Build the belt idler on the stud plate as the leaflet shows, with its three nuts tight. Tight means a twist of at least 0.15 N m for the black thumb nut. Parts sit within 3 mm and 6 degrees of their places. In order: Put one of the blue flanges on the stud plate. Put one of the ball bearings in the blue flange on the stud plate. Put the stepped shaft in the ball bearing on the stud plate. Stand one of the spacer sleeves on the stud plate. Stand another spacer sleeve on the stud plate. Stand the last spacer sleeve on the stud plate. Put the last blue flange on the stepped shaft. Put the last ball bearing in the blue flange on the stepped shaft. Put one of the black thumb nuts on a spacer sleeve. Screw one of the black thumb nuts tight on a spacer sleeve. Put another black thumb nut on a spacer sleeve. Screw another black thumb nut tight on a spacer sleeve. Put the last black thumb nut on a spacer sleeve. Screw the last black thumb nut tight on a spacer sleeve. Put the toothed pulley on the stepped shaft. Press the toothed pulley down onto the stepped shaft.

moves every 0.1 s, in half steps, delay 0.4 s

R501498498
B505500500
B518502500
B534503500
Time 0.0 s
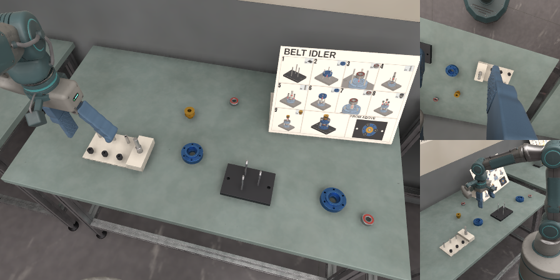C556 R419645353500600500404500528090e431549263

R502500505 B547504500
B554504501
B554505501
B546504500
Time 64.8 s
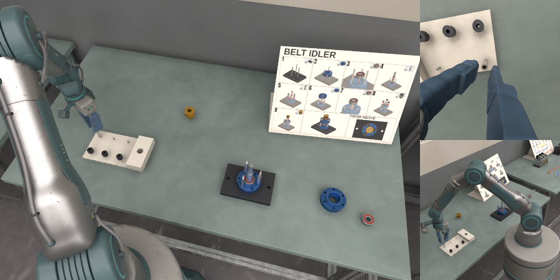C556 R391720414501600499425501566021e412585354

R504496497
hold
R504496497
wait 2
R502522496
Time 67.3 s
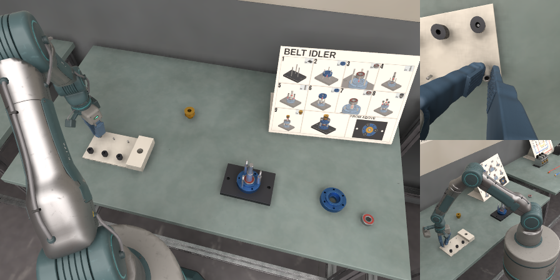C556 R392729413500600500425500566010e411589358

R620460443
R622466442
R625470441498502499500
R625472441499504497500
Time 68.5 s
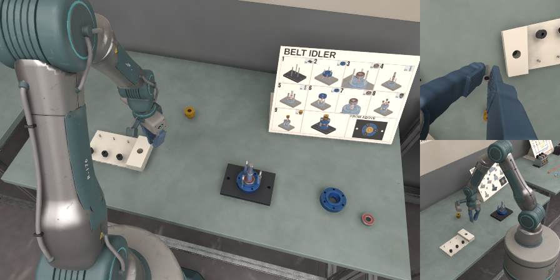C556 R452707386499600500428499569010e444564335

R625476441
R626480444499502497500
R626482444499502497500
R618488447
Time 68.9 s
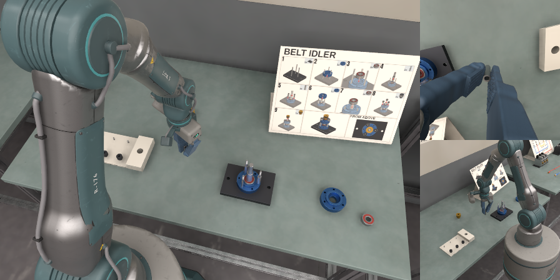C556 R478703375499600501429499570010e456560325

R604496451
R579508463
R547518477
R521518488
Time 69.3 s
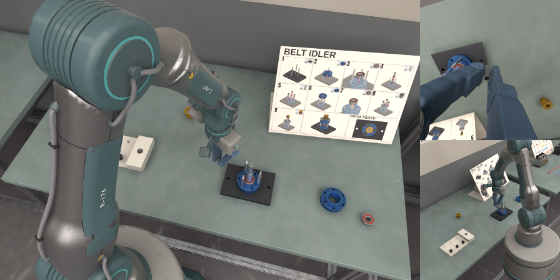C556 R503699364499600501430499572010e466559318

R506510496
hold
R498498499500502500500
hold
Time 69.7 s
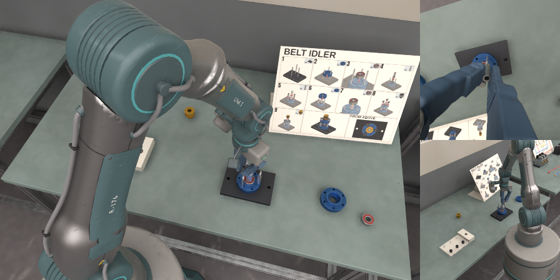C556 R517701358500600500430499572010e475562316

hold
hold
hold
R496498500
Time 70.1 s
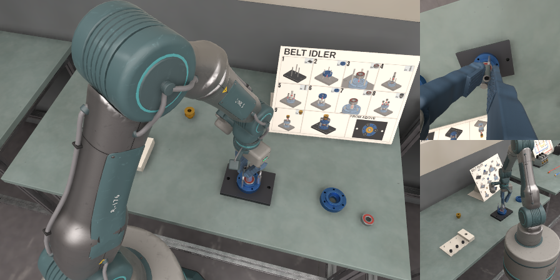C556 R518702358500600500431500572010e476562316

R494498499
hold
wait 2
R498498499
R497502501503500499500
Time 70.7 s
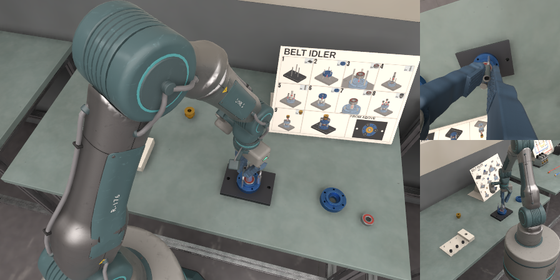C556 R517702358500600500431500572010e476562317

R496508500504500497500
R496510498
R496508498503500499500
R498508499
R498508499
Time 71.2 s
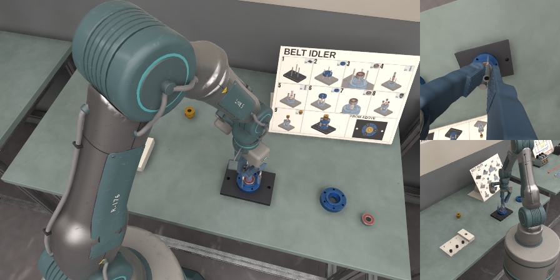C556 R517703358500600501431499572010e476562317

R498508499
R496506498
R496502498
hold
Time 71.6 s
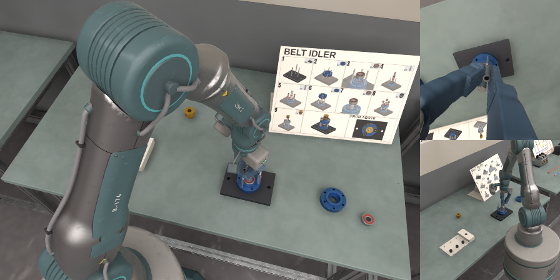C556 R517705358501600503431499572010e477563317

hold
R498520499
R498544499
R498562499
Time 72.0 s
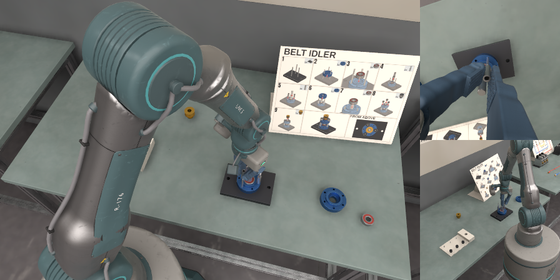C556 R517707358501600502431499572010e478564318

R498562499
R496550498
R496534498
R496514498
hold
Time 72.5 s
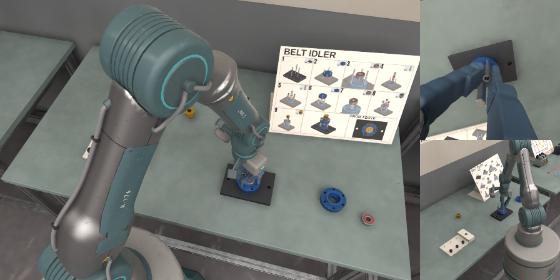C556 R517714358500600502431499572010e482568322

hold
R498498499500500500540
R498498499500500500540
R498498499500500500540
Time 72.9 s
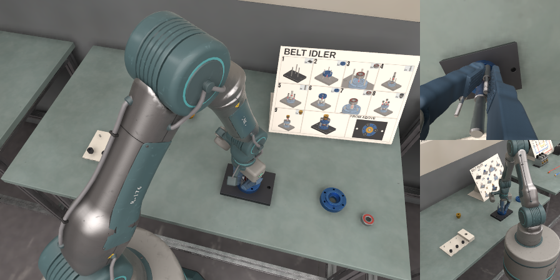C556 R517723358501600502431499572010e486573326

R496498498500500500540
R496498498500500500540
R498498499500500500540
R498496499
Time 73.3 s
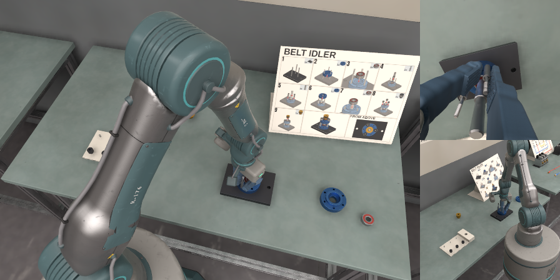C556 R517723358501600502431499572024e486573326

hold
hold
hold
hold
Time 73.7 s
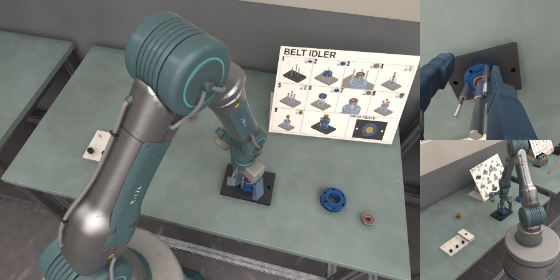C556 R517723358501600502431499572066e486573327

hold
R497494501
R497470501
R496442500
R496418498
R501410498
R521414497
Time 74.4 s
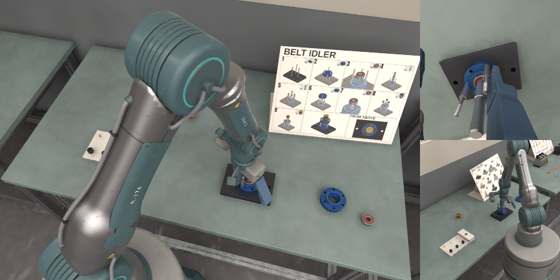C556 R517722358501600502431499572090e486573326

R545430495501498503500
R581464493504498506500
R611496492505498507500
R626518489505498507500
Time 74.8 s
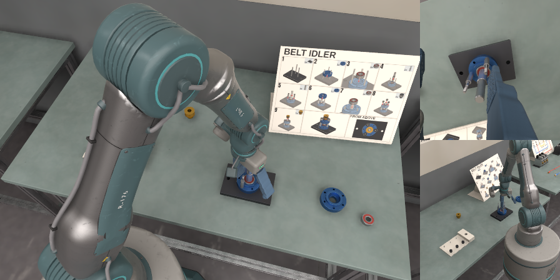C556 R517708358501600503431499572090e478565319

R626526489504498506500
R623530490504498506500
R621534490504498504500
R619542490504498504500
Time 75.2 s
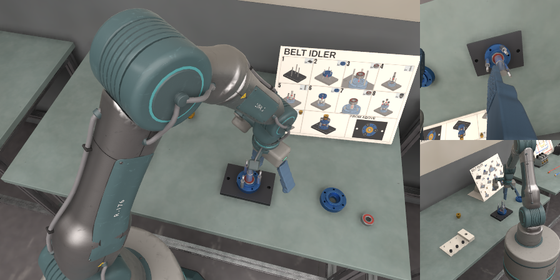C556 R532700357498600505430495572090e483565315

R610550490505500503500
R589558492504500502500
R563560493
R535552497
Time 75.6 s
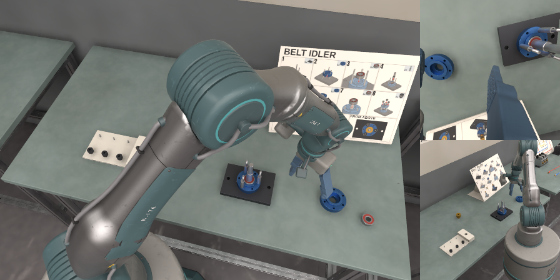C556 R558706356492599508429489570090e501578315

R512538499
R500520500
hold
hold
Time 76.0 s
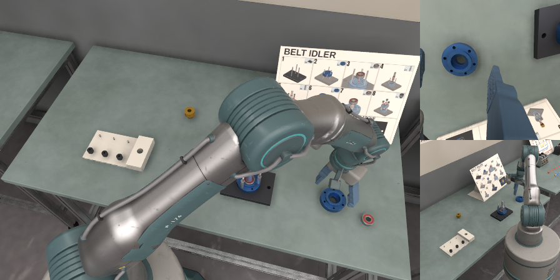C556 R577718354489599510429485569090e516594316

hold
R502516501501498498500
R505534503501496498500
R504546500
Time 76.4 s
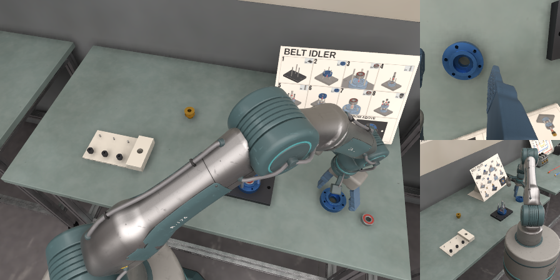C556 R579723354490599510429486569090e518599317

R503542499
R500532496
R501520494
R500508496
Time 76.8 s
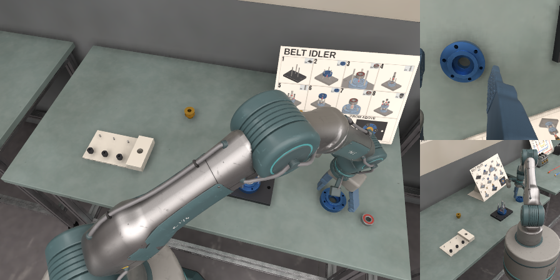C556 R580728355490599510428486568090e520601317

R499502497
hold
hold
hold
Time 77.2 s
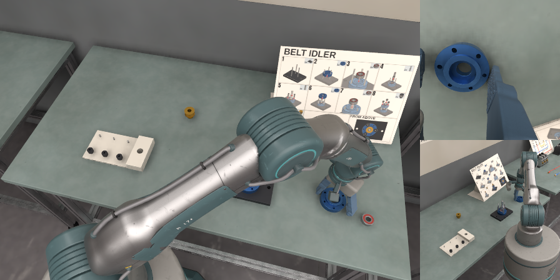C556 R580735354490599510428486568090e522606318

R498496499500500500472
hold
hold
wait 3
R493484501500502500500
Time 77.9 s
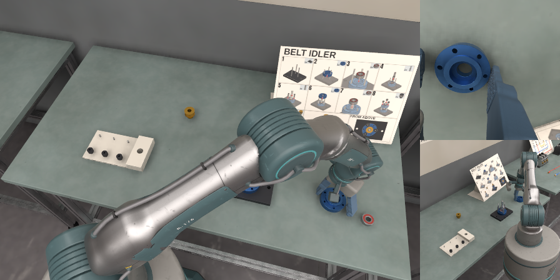C556 R580735354490599510428486568089e522607318

R486462502500506500500
R467436508500514500500
R438420516500522500500
R414416525498528499500
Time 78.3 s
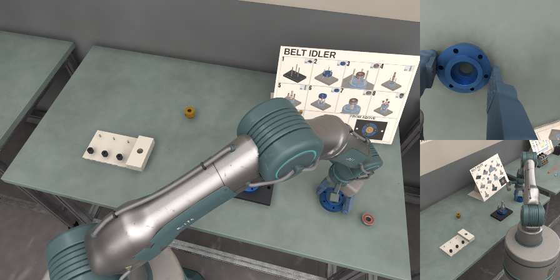C556 R580735354490599510428486568076e522607318

R404420528498528499500
R402426527499530502500
R402428527499530502500
R399430528499530502500
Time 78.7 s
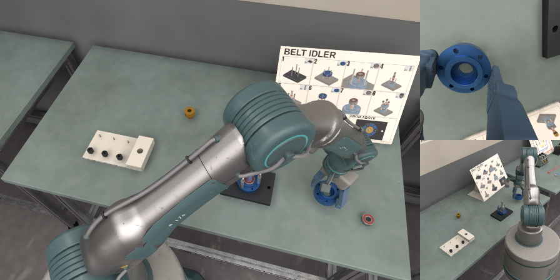C556 R572723356492599511437486576076e516596318

R396432531500528500500
R396438531500528500500
R394444530499530502500
R401460529499524502500
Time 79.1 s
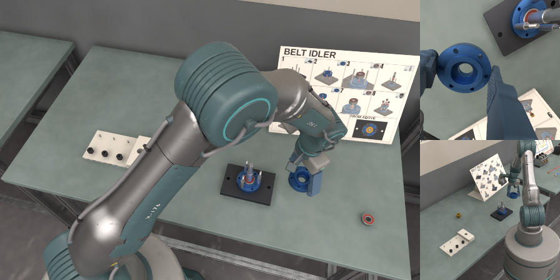C556 R553708362494599512454487588076e501579318

R413482526
R437506518
R467520508
R487520500
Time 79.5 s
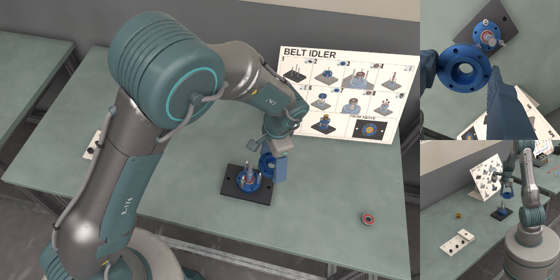C556 R532697368497599513474487596076e484566317

hold
hold
R496496498
hold
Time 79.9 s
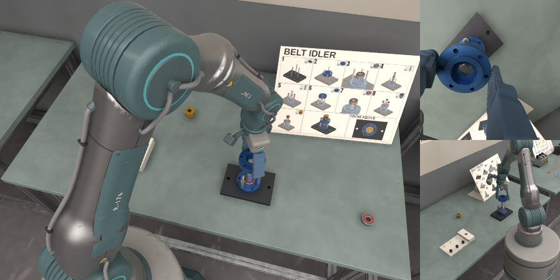C556 R521699372497599513476487596076e477564318

R498500499
R498514499501502498500
R498528499
R496534500
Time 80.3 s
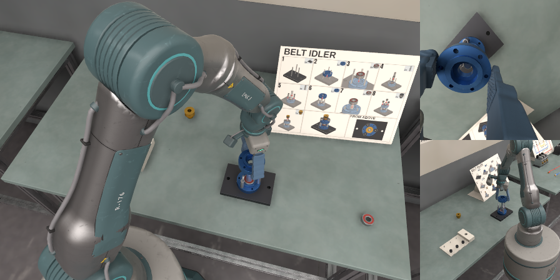C556 R521699372497599513476487596076e478564319

R498526499
R496514498
hold
hold
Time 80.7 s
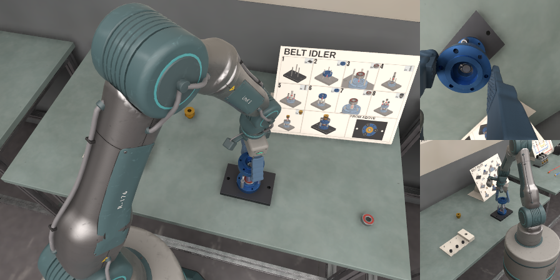C556 R521704372497599513477486596076e479566320

hold
hold
R500498500
R501502498
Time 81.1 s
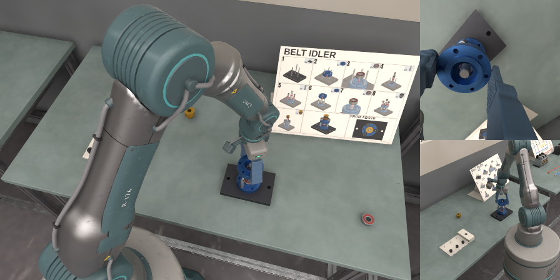C556 R521707372497599513477486596076e481567322

R501504498
R499506497
R496506498
R496508498
hold
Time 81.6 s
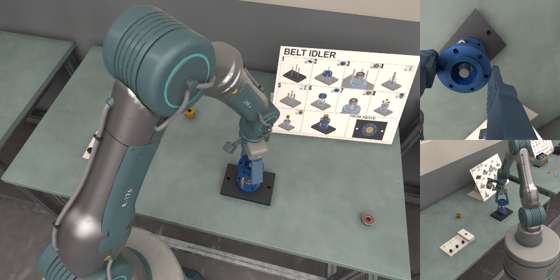C556 R521708372497599513477486596076e481568322

hold
R498496499
hold
hold
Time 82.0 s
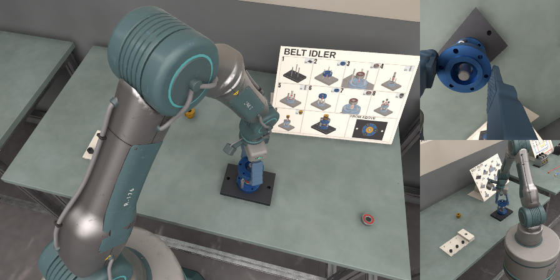C556 R521710372498599513476486596076e482569323

R496514498
R496528498
R498532499
R499522497
R499510497
hold
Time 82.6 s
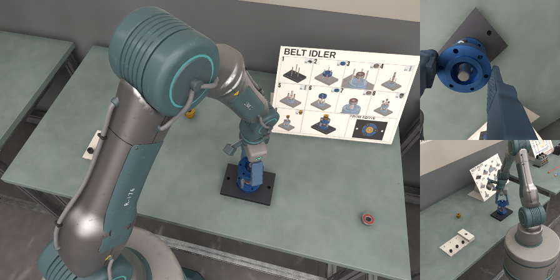C556 R521710372498599513477486596076e483569324

R498498499
hold
hold
R498498499500500500514
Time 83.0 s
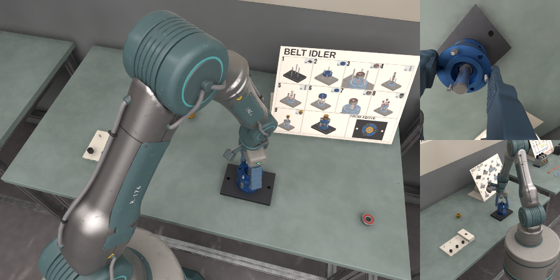C556 R521716372498599513477487596076e486572326

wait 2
R496498498
R496498500
hold
R497482501
